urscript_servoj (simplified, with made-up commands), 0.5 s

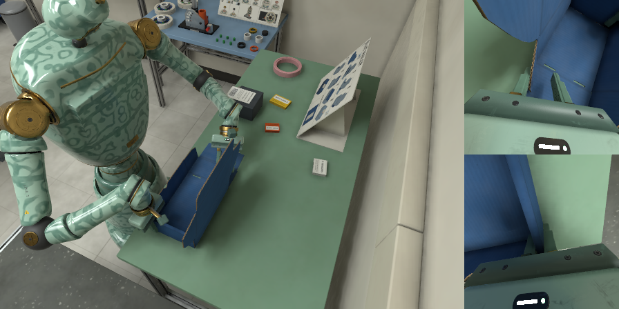R joints 36 38 -40 120 95 -135 -83, 421 -211 806, 9 1 -100, 9 -100 0, 9. L joints 34 30 -33 106 84 -79 -7, 507 88 830, 28 -66 -70, -92 -39 0, 40. Torso joints 275. Base. Camera 859 -461 1726, -32 54 -78, 87 50 -1
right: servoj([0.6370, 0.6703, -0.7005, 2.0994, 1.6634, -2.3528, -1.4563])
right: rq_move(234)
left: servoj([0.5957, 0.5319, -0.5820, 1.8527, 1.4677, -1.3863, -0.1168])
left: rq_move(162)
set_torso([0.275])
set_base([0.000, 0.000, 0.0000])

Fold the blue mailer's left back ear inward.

right: servoj([0.6329, 0.6678, -0.7024, 2.0921, 1.6576, -2.3508, -1.4552])
right: rq_move(255)
left: servoj([0.5445, 0.4676, -0.6360, 2.0256, 1.1108, -1.4981, 0.3963])
set_base([0.000, 0.000, 0.0001])
